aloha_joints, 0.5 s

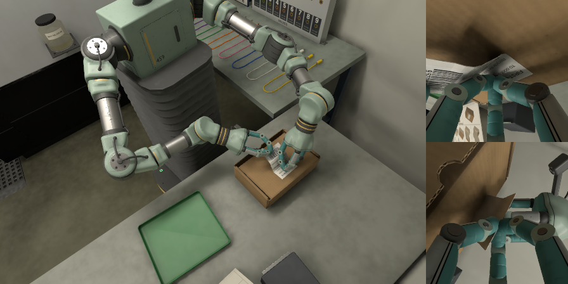R joints 61 32 -91 113 6 -57 102, 575 12 124, 78 53 -33, 33 9 94, 0, tips 0 -5 145, 5 6 144, -5 5 145. L joints 73 13 -70 51 -116 87 70, 649 19 94, 5 -48 -88, 46 79 -41, 0, tips 0 2 145, 5 -6 147, -5 -6 146. Torso joints 361. Base. Camera 859 -404 869, -49 34 -80, 68 72 -12
[1.277, 0.219, -1.229, 0.883, -2.016, 1.512, 1.221, 0.00, 0.000, 0.002, 0.145, 0.005, -0.006, 0.147, -0.005, -0.006, 0.146, 1.059, 0.554, -1.588, 1.965, 0.113, -0.996, 1.773, 0.00, 0.000, -0.005, 0.145, 0.005, 0.006, 0.144, -0.005, 0.005, 0.145, 0.361, 0.000, 0.000, 0.000]

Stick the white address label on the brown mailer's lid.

[1.274, 0.214, -1.230, 0.872, -2.017, 1.508, 1.217, 0.36, 0.000, -0.028, 0.120, -0.034, 0.019, 0.104, 0.031, 0.018, 0.107, 1.060, 0.553, -1.588, 1.964, 0.114, -0.994, 1.772, 0.00, 0.000, -0.005, 0.145, 0.005, 0.006, 0.144, -0.005, 0.005, 0.145, 0.360, 0.000, 0.000, 0.000]
